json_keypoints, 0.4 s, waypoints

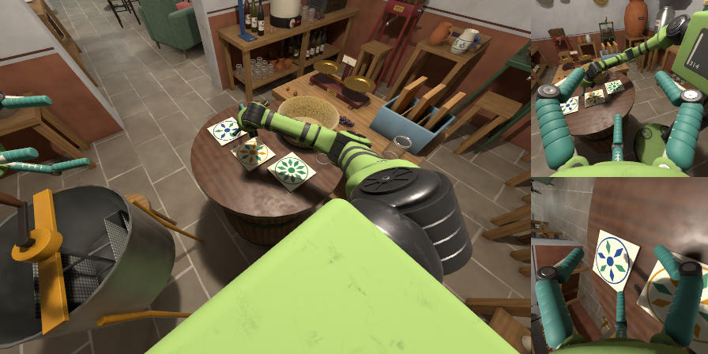R 641 -343 89, 69 -20 -69, -57 -74 -36, 102. L 448 77 403, -28 -95 -10, -88 22 42, 102. Camera 106 -44 597, 44 -34 -83, -61 -79 0
{"right": {"points": [557.6, -318.9, 171.4, 675.7, -297.9, 110.4, 606.1, -388.1, 66.7]}, "left": {"points": [482.0, 191.7, 415.1, 394.1, 90.7, 428.8, 501.7, 63.7, 378.2]}}

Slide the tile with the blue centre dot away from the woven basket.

{"right": {"points": [636.0, -301.7, 130.3, 758.9, -266.9, 87.8, 709.1, -366.3, 37.6]}, "left": {"points": [482.2, 192.1, 414.8, 394.2, 91.2, 428.6, 501.7, 64.1, 377.9]}}
